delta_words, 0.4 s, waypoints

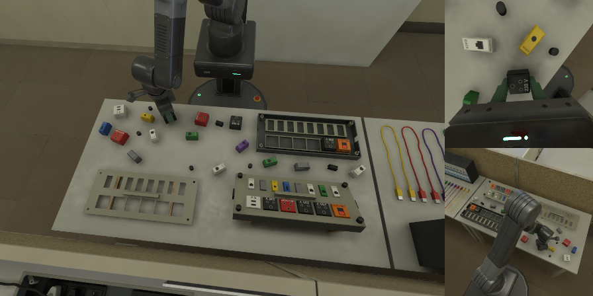R -223 683 459, 0 100 0, -44 0 90, 44. Base. Camera 1430, -2 91 42, 100 2 0

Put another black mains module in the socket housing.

R right 3 up 39 tipaway 0 close 11 B501500500
